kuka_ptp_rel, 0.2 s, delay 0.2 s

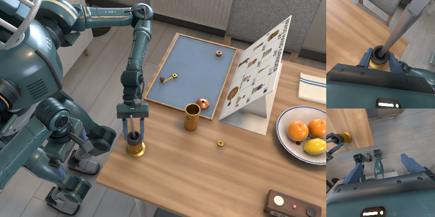R joints 107 60 -78 123 -68 107 -112, 340 -230 1020, 0 0 -100, 0 -100 0, 110. L joints 76 39 -93 117 64 -41 17, 425 -15 838, 26 -66 -71, -93 -37 0, 46. Torso joints 305. Base. Camera 727 -552 1843, -20 56 -81, 94 33 0

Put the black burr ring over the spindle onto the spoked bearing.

L: GRIP(60.7)
